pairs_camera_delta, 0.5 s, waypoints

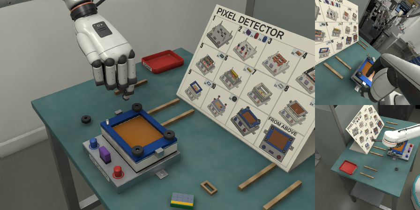R -102 -43 872, 2 81 59, 67 43 -61, 23, tips 22 35 177, 21 98 178, 9 61 105, -14 57 94, -30 56 84. Base. Camera 611, -2 -81 -59

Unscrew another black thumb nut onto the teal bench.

position x=+45 y=+14 z=-8 rotation rx=+0.1 ry=+17.1 rz=+12.2 grip=-1 thumb thumb_x=+0 thumb_y=+0 thumb_z=+0 index index_x=-1 index_y=+0 index_z=+0 middle middle_x=+0 middle_y=+0 middle_z=+0 little little_x=+0 little_y=+0 little_z=+0 | base forward=+0 left=+0 turn_left=+0.0
